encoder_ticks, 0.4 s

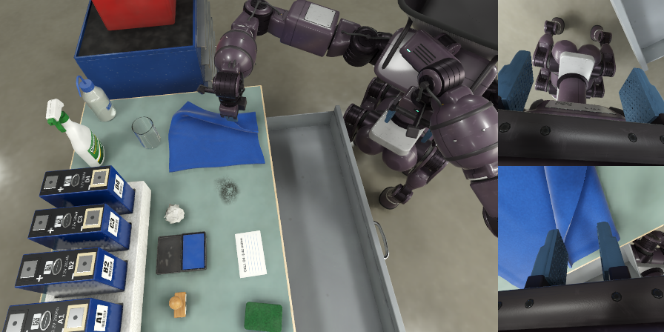R joints 121 99 -67 100 -82 105 -88, 710 -443 928, -16 -13 -98, -86 -46 21, 34. L joints 139 50 -44 124 119 -115 113, 528 43 1069, 0 0 -100, 0 -100 0, 94. Torso joints 30. Camera 1166 64 1763, -35 -35 -87, -64 76 -5
3421,3176,1290,3182,1119,3244,1048,34,3624,2621,1552,3461,3402,739,3338,94,30

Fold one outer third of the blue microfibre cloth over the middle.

3364,3257,1305,3073,1134,3109,1018,34,3625,2620,1552,3461,3402,738,3338,94,30
